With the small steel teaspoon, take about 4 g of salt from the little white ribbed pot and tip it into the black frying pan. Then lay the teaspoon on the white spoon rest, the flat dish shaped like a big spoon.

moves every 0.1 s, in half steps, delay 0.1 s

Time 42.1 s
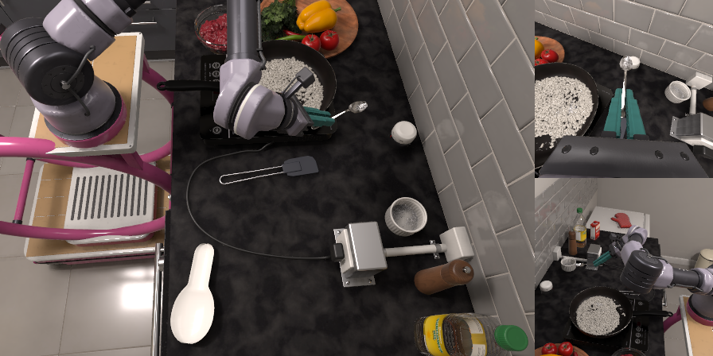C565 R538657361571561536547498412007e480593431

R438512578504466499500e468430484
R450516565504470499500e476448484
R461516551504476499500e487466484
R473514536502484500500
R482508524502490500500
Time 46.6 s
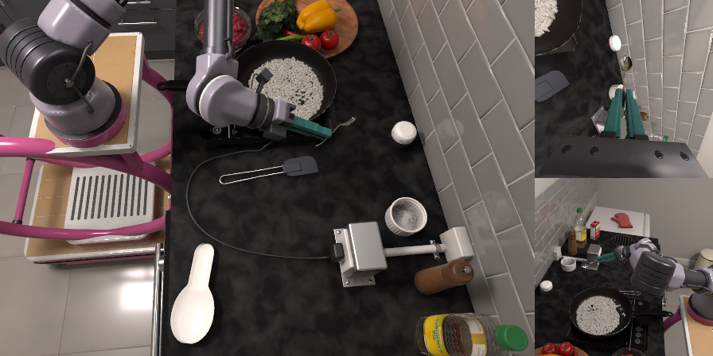C565 R539657347588547497544414473007e473591438

R541512449507536513500
R541514451508534517500
R541514453508534519500
R542514455506534519500
R542514457506532521500e515490474
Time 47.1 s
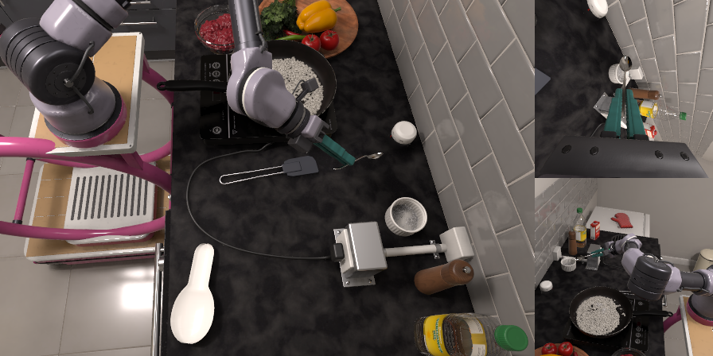C565 R550661333576559474543423452007e475594438

R543516461507530525500e519484463
R541516463505528525500
R542516467503528526500
R543518469502526528500e541538463
R541522471502526528500e550568467
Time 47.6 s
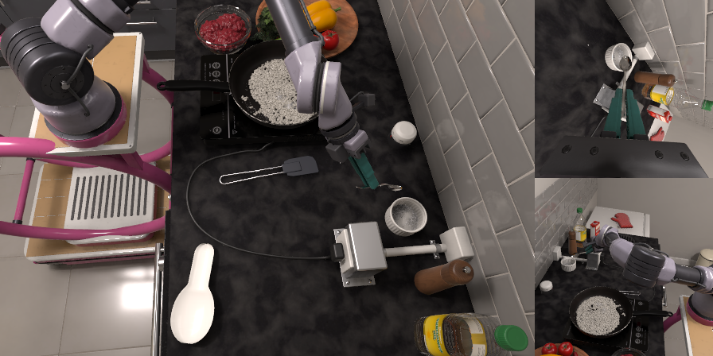C565 R563666322552575459543436436007e481592428

R536524474502524528500e552580463
R531524480501522526500e547572458
R525522485500518522500
R518516490499512516500
R511510494498508513500
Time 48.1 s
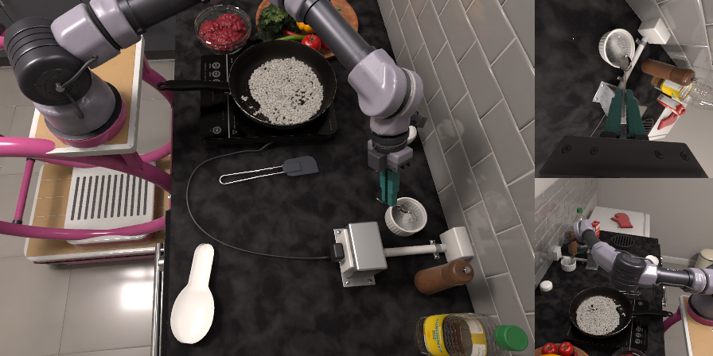C565 R573673316521585452544448426007e493610417

R505504497
hold
R498496502500500500500
hold
hold
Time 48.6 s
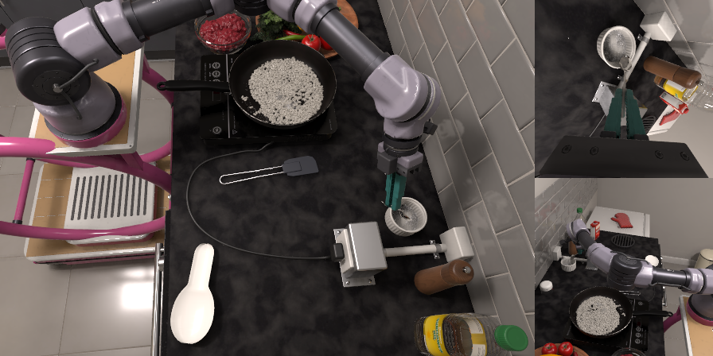C565 R575675315514586451544450425007e496614413

R498506498505506497500
R497514496511514494500
R499516496513516493500
R500514498511514494500
R500518498511514494500
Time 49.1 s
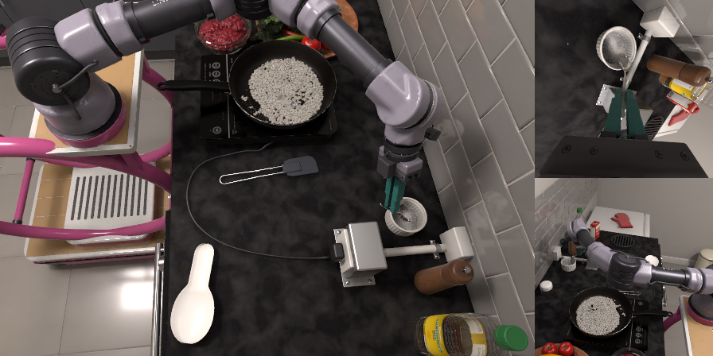C565 R575678314513589456536454419007e497615410

R500520498513514493500
R498522498513516493500
R498522498511514494500
R498524500507508494500
R496524501
